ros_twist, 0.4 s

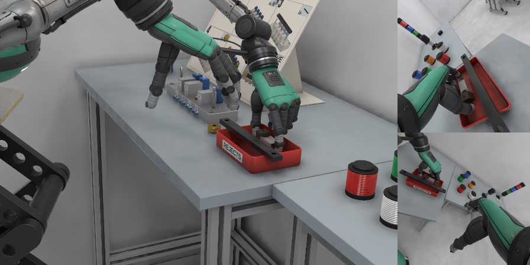R 410 -170 187, 0 0 -100, 99 17 0, 96, tips 15 -12 123, 21 106 124, 4 106 125, -13 107 122, -28 104 102. L 561 64 30, 0 0 -100, -41 91 0, 48, tips 15 -3 124, 15 -90 125, 6 -43 72, -10 -40 62, -22 -40 57. Camera 410 -1021 466, 1 93 -36, 100 -1 2

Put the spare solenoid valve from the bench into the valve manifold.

right_twist: {linear: {x: 0.000, y: 0.000, z: 0.000}, angular: {x: 0.00, y: 0.00, z: 0.00}}
right_gripper: {position: 0.096}
right_thumb: {thumb_x: 0.000, thumb_y: 0.000, thumb_z: 0.000}
right_index: {index_x: 0.000, index_y: 0.000, index_z: 0.000}
right_middle: {middle_x: 0.000, middle_y: 0.000, middle_z: 0.000}
right_ring: {ring_x: 0.000, ring_y: 0.000, ring_z: 0.000}
right_little: {little_x: 0.000, little_y: 0.000, little_z: 0.000}
left_twist: {linear: {x: 0.000, y: 0.000, z: 0.005}, angular: {x: 0.00, y: 0.00, z: 0.00}}
left_gripper: {position: 0.048}
left_thumb: {thumb_x: 0.000, thumb_y: 0.000, thumb_z: 0.000}
left_index: {index_x: 0.000, index_y: 0.000, index_z: 0.000}
left_middle: {middle_x: 0.000, middle_y: 0.000, middle_z: 0.000}
left_ring: {ring_x: 0.000, ring_y: 0.000, ring_z: 0.009}
left_little: {little_x: 0.000, little_y: 0.001, little_z: 0.004}
